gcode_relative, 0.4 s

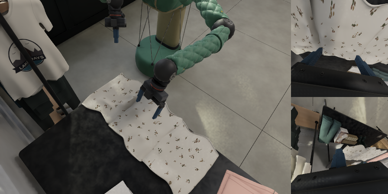R 768 256 942, 42 38 -82, -59 80 6, 0. L 973 676 935, 42 -5 -90, 14 99 0, 104. Camera 1302 955 1680, -41 -36 -84, -68 74 2

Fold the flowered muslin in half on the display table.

T1 G91 G1 X-0.2 Y34.8 Z-9.7 A-0.1 B-0.3 C-0.1 S0.1
T2 G91 G1 X-42.2 Y82.3 Z4.4
